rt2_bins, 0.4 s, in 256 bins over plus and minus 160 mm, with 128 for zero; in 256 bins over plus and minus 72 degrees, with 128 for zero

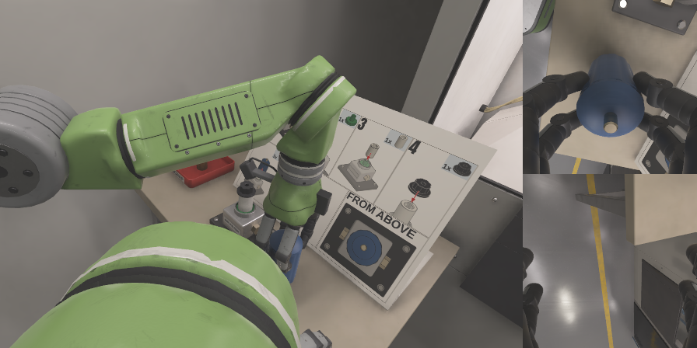R 442 -118 997, 33 8 -94, 92 21 34, 126, tips 18 -74 147, 18 74 147, -18 74 147, -18 -74 147. L 563 84 964, 0 0 -100, 85 53 0, 36, tips 19 26 145, 18 -25 145, -18 -26 146, -18 26 145. Base. Camera 360 -178 1338, 40 71 -58, 90 -43 8

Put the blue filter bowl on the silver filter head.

0 128 128 128 128 128 128 0 128 128 128 128 128 128 128 128 128 128 128 128 127 132 170 128 127 198 213 128 128 128 128 128 128 128 128 128 128 128 128 128 128 128
